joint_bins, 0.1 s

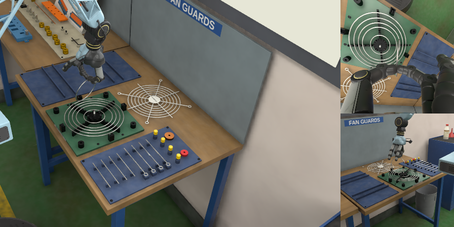R joints 15 31 23 120 -2 34 -98, 601 94 193, -5 18 -98, -25 95 19, 0, tips 0 -11 158, 30 106 170, 0 7 160, -30 106 170. Torso joints 637. Camera -142 -1101 1164, 57 53 -63, 74 -67 11

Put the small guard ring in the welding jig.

130 130 127 128 127 126 126 0 128 128 128 128 128 128 128 128 128 128 128 128 128
